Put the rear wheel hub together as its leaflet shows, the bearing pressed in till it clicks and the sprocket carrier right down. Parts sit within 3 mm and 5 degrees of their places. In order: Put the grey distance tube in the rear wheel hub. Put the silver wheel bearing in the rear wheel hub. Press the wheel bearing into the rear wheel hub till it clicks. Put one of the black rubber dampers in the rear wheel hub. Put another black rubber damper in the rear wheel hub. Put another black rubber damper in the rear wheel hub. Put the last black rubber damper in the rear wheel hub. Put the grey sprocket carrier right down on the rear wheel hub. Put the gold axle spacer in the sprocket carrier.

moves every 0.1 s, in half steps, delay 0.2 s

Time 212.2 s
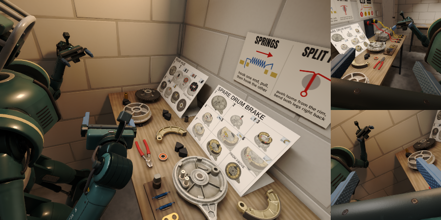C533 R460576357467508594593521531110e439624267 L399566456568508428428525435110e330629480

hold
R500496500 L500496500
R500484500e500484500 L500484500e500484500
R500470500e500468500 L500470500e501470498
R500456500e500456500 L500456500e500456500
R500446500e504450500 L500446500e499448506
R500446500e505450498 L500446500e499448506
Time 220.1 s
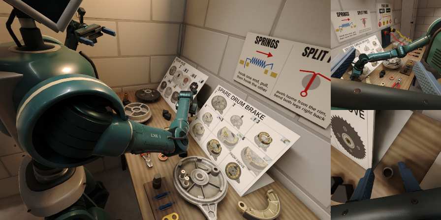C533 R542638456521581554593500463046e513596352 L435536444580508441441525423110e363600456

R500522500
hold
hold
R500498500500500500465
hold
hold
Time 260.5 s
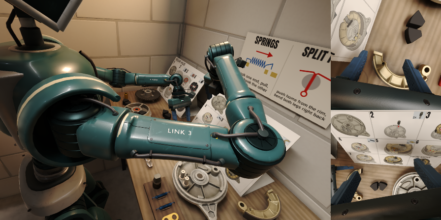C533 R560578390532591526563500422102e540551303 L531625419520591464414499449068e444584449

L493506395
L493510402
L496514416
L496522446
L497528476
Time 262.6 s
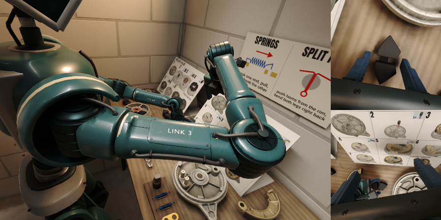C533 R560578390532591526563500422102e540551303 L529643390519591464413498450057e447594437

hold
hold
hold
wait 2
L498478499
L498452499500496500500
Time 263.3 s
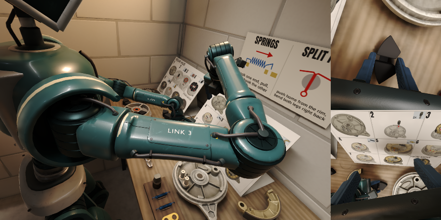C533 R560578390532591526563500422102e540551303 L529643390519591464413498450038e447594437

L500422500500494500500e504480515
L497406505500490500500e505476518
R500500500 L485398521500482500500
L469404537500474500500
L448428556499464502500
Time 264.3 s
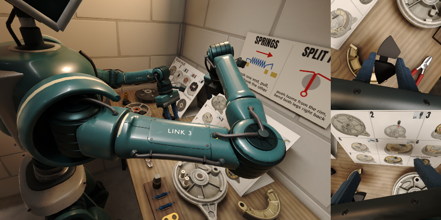C533 R560578390532591526563500422102e540551303 L515612406532591473437499422038e435588455

L418504592500454500500
L418502592499452502500
L418502592499452502500
L418502592500452503500
L417502593502452501500
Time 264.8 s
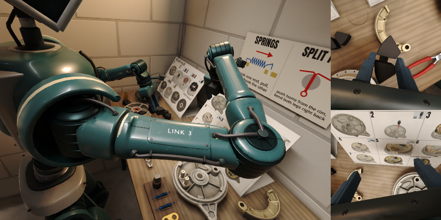C533 R560578390532591526563500422102e540551303 L494612430540591488475498403038e409591467

L417502593500452500500
L417502593500452500500
L421502588499454502500
L435516572500462500500
L453532553502472501500
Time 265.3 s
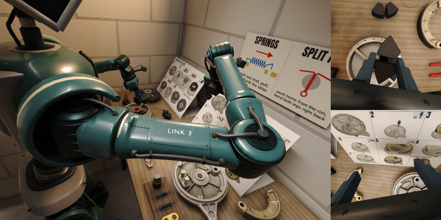C533 R560579390532591526563500422102e540551303 L472613454542591506518498402038e381585471

L475544529502486501500
L492546511
L499540502
L500528500500500500500
L500514500
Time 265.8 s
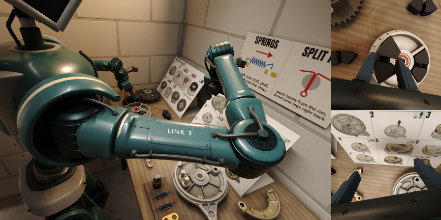C533 R560579390532591526563500422102e540551303 L462621466539591515539498408038e367580470

hold
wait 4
L501498498
hold
hold
hold
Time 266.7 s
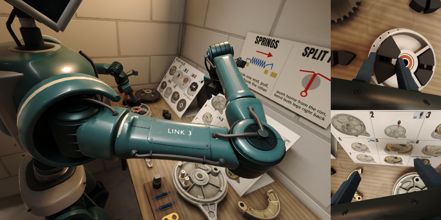C533 R560579390532591526563500422102e540551303 L462624466539591515539498408038e367582469

L499504502489496495500
L498508503479494492500
L497510505481494492500
L498508503489498495500
L498506503495500497500
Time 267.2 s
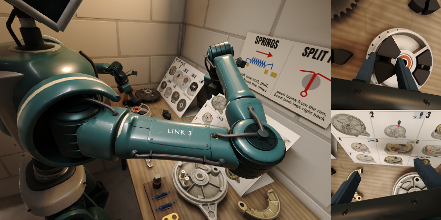C533 R560578390532591526563500422102e540551303 L462625466542591507541488410038e364581469

L498504503
L498504503
L498504503
L500504503502500501500
L503504502507500505500
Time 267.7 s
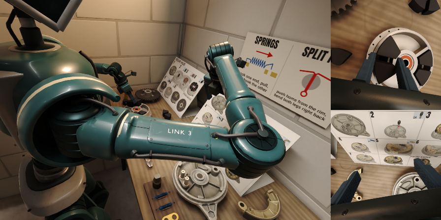C533 R560579390532591526563500422102e540551303 L461627467544590504541484410038e362579468

L503506500513500506500
L501508498517500507500
L500516497515500506500
L501518498511498505500
L501514498
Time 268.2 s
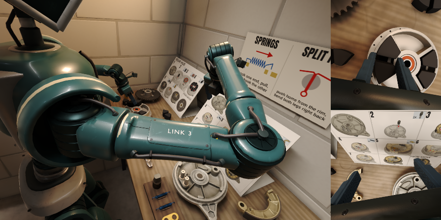C533 R560579390532591526563500422102e540551303 L461628467540591513541494409038e365582468

hold
hold
L500500500
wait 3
L500502500
hold
hold
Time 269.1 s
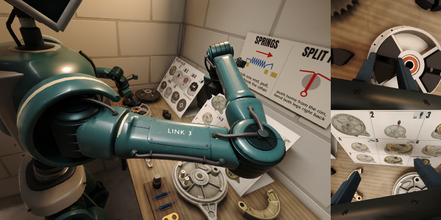C533 R560579390532591526563500422102e540551303 L462631466538591516542498409038e366584468

hold
L500500500500500500515
L500500500500500500510
hold
hold
hold
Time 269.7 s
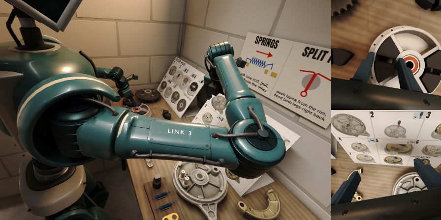C533 R560579390532591526563500422102e540551303 L462631466538591516542498409047e366584468

hold
L499478502
L497458505502500501514
L487460522502494501500
L475478539498488503525
L465494553498484503500
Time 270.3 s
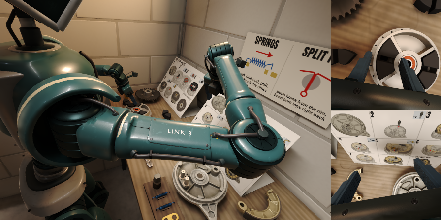C533 R560579390532591526563500422102e540551303 L461626467538591516542499409056e366583468

L462502557498484503522
L462508557498484503500
L463506559498484503521
L463508559497482505500
L465508556498484503509
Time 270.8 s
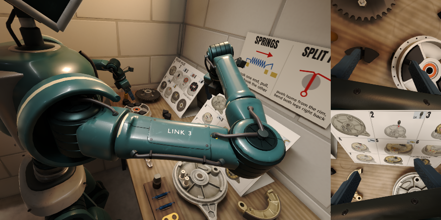C533 R560579390532591526563500422102e540551303 L452625481533592519555498416096e360575469

L475518539499490502500
L486528520500494503500
L497522505
L500508500
L500500500
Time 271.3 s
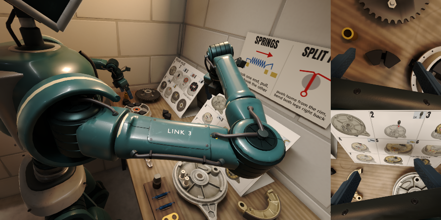C533 R560578390532591526563500422102e540551303 L445630491528594521563499422110e356571468

hold
L500502500
L500516500
L500534500498500499496
L500546500
L499548502500500500500
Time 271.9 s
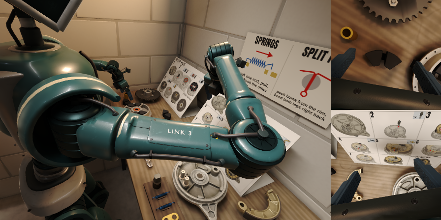C533 R560579390532591526563500422102e540551303 L445632491528594521563499422108e356572468

L500542500
L500532500
L500516500
L500506500
hold
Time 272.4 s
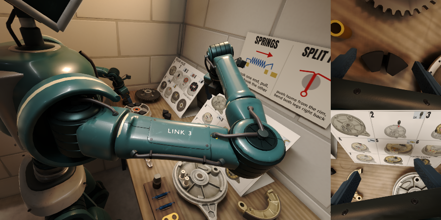C533 R560579390532591526563500422102e540551303 L445642491528594521563498422106e357577467

L500500500500500500472
hold
hold
hold
hold
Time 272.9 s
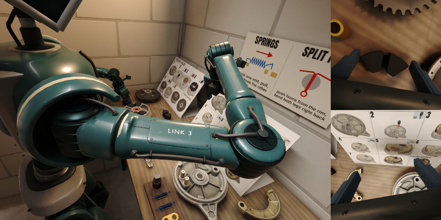C533 R560579390532591526563500422102e540551303 L445643491528594521563498422091e357577467

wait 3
L500478500
L500454500
L501424498500502500500
L506410492500504500500
L528414471500508500500
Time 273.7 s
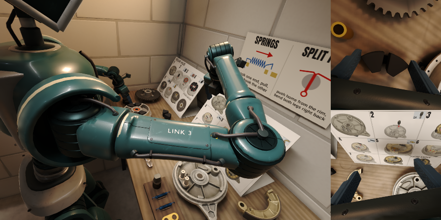C533 R560579390532591526563500422102e540551303 L445638492528594521563498422089e357575467

L554432448500514500500
L574462430500518500500
L584486422500520500500
L585500418500520500500
L585500418500520500500
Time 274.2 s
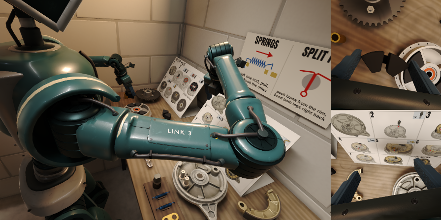C533 R560579390532591526563500422102e540551303 L455620482530594518555499417089e364577470

L577498425500518500500
L567502440498516499500
L542514461498510499500
L520524482
L506520495
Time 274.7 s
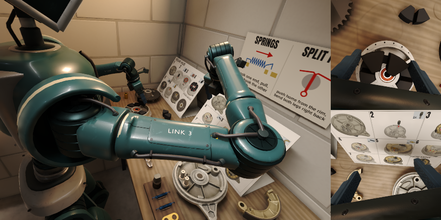C533 R560579390532591526563500422102e540551303 L476620462533594513541499409089e387590470

hold
hold
hold
L500508503498500510500
L502514504492502521500
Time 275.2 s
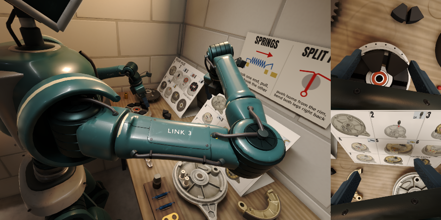C533 R560579390532591526563500422102e540551303 L478623460533594512539498408089e390592468

L504514501491502520500
L503510500494500513500
L502506501
L502504504
L502504504
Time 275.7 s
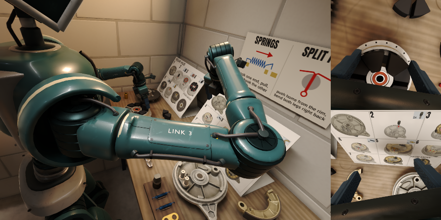C533 R560579390532591526563500422102e540551303 L479626460521597507539498408089e396592468

L502504501
L501504498502500497500
L501504496503500492500
L497506498505500489500
L496506499506500485500
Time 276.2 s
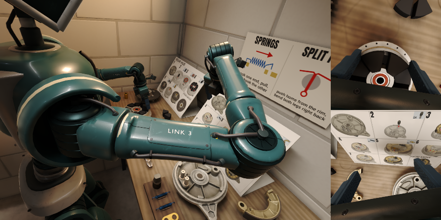C533 R560579390532591526563500422102e540551303 L480627461521597507539498408089e396592468

L496508499506500485500
L497508500505500489500
L498506499
hold
hold
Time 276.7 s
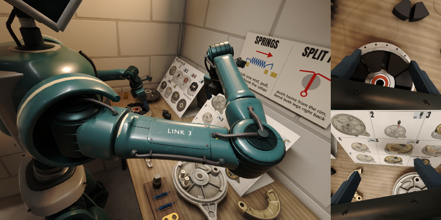C533 R560578390532591526563500422102e540551303 L479629460532594512539498408089e389593468

L499500502
L499500502500500500514
L499500502500500500512
L500500500
hold
hold
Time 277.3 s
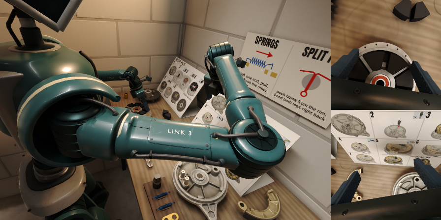C533 R560579390532591526563500422102e540551303 L479629460533594512539499408101e388593467

hold
L500480500
L509464501500500500503
L541468504500498500500
L575488504500496500503
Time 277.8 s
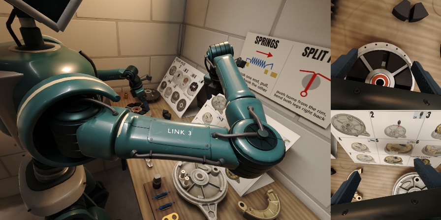C533 R560579390532591526563500422102e540551303 L479627460533594512539499408102e389593468

L601502505500494500500
L610508507500494500500
L603510507500494500500
L587512505501494498500
L554520504
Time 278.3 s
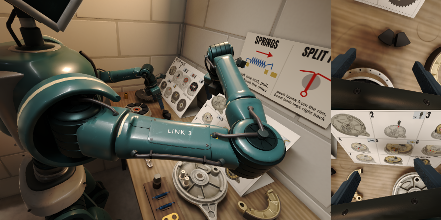C533 R560579390532591526563500422102e540551303 L501625462532594513543498410107e409593465

L525528503
L506522502
hold
hold
hold
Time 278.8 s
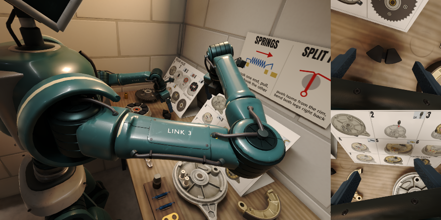C533 R560578390532591526563500422102e540551303 L511630463532594514545498410107e420593461

L499518502
L502536501
L502548501
L503548500
L502542501
L502532501
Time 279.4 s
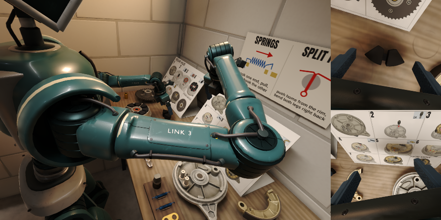C533 R560579390532591526563500422102e540551303 L511636463532594514545498410107e419595460

L500518500
hold
hold
L500500500500500500470
L500500500
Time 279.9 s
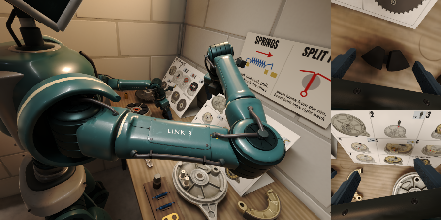C533 R560579390532591526563500422102e540551303 L511643463532594514545498410107e419598459

hold
hold
hold
hold
hold
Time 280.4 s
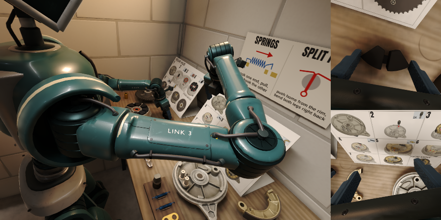C533 R560579390532591526563500422102e540551303 L511643463532594514545498410089e419598459

hold
L500474500
L500444500
L500412500
L494396498
L473390493
L443402487499502502500
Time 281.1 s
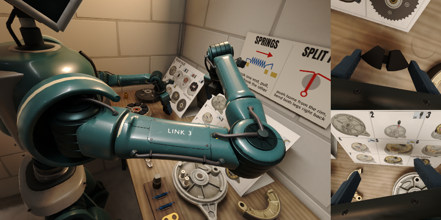C533 R560579390532591526563500422102e540551303 L511630463532593514545498410089e420594461

L411434481499504502500
L385470475
L373496472499504502500
L371502471e387508511
L371502471499504502500
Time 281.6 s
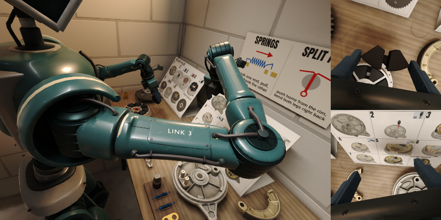C533 R560579390532591526563500422102e540551303 L491612458533593514543498410089e409589468

L376502471499504502500
L388510475499504502500
L407522479
L442538486499502502500
L476548493
